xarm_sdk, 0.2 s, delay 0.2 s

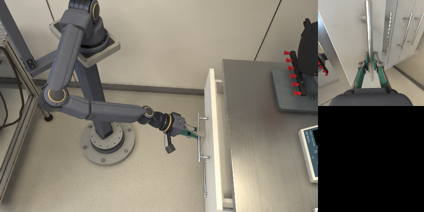R 588 110 805, 61 61 -50, -35 -35 -87, 11. Camera 843 -337 1725, -40 38 -83, 66 75 2
arm.set_servo_cartesian([588.1, 109.8, 804.8, -119.9, -0.1, -45.0])
arm.set_gripper_position(97)

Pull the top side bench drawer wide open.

arm.set_servo_cartesian([538.8, 60.4, 803.8, -120.1, -0.2, -44.8])
arm.set_gripper_position(0)
